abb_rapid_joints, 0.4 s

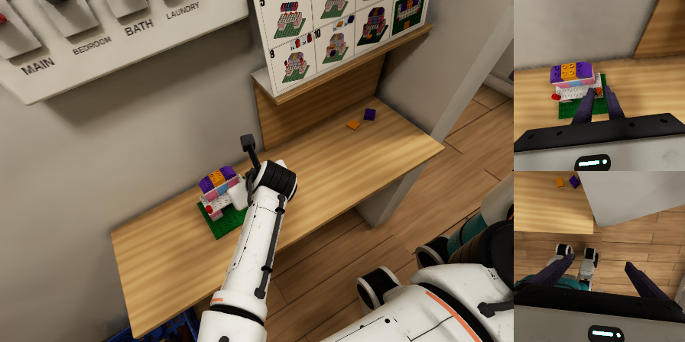R joints 118 52 -79 125 -56 106 -100, 299 -197 282, 0 0 -100, 0 -100 0, 128. L joints 88 94 -101 130 52 -56 56, 444 414 79, 58 8 -81, 14 -99 0, 26. Torso joints 286. Base. Camera 81 463 652, 56 -13 -82, -39 -91 -13
T_ROB_R: MoveAbsJ [117.7,52.3,-79.1,125.3,-56.2,105.7,-100.5], vmax, fine, tool0;
T_ROB_R: g_MoveTo 128.0;
T_ROB_L: MoveAbsJ [88.0,94.1,-101.4,129.8,52.0,-56.4,56.2], vmax, fine, tool0;
T_ROB_L: g_MoveTo 26.5;
Set_torso [286.2];
Set_base [0.0,0.0,0.0];

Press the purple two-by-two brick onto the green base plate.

T_ROB_L: MoveAbsJ [89.4,87.3,-96.8,132.1,57.2,-62.7,55.0], vmax, fine, tool0;
T_ROB_L: g_MoveTo 45.5;
Set_base [0.0,0.1,0.0];
